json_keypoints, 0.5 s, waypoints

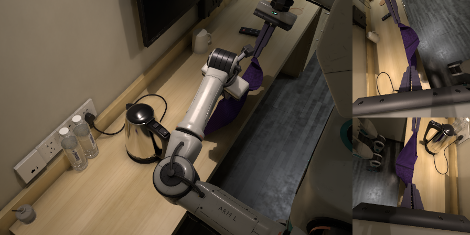R 447 -432 1017, 19 36 -91, 98 -5 18, 3. L 444 -197 1018, 14 -48 -87, -96 14 -23, 4. Camera 151 481 1739, 39 -53 -75, -84 -54 -5
{"right": {"points": [424.0, -476.1, 1126.3, 435.4, -431.8, 1014.7, 458.1, -433.0, 1019.0]}, "left": {"points": [426.6, -139.8, 1121.6, 432.1, -195.4, 1014.8, 454.9, -198.6, 1020.2]}}

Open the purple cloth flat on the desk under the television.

{"right": {"points": [355.4, -539.2, 1190.7, 378.6, -508.9, 1076.2, 402.9, -512.7, 1083.0]}, "left": {"points": [354.7, -179.2, 1170.2, 379.8, -251.9, 1077.6, 399.3, -248.1, 1082.1]}}
